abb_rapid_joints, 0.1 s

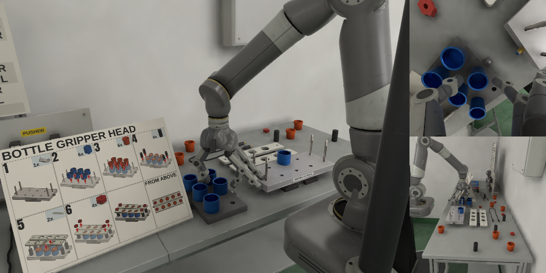R joints -3 5 22 126 -18 58 152, 420 160 66, 0 0 -100, -78 -63 0, 64, tips 0 -44 175, 30 123 159, 0 42 178, -30 124 157. Torso joints 680. Base. Camera -268 625 524, 80 -48 -36, -53 -85 -4
MoveAbsJ [-2.7,4.9,22.0,125.9,-17.9,58.1,151.9], vmax, fine, tool0;
g_MoveTo 63.6;
Set_thumb [0.0,-44.5,175.3];
Set_index [30.3,122.9,158.6];
Set_middle [0.0,42.4,178.3];
Set_ring [-30.3,124.5,157.2];
Set_torso [679.8];
Set_base [0.0,0.0,0.0];

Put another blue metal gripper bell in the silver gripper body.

MoveAbsJ [-2.8,5.8,21.9,126.7,-17.9,56.1,152.5], vmax, fine, tool0;
g_MoveTo 64.2;
Set_thumb [0.0,-44.8,175.4];
Set_index [30.3,125.6,156.1];
Set_middle [0.0,42.7,178.3];
Set_ring [-30.3,124.9,156.7];
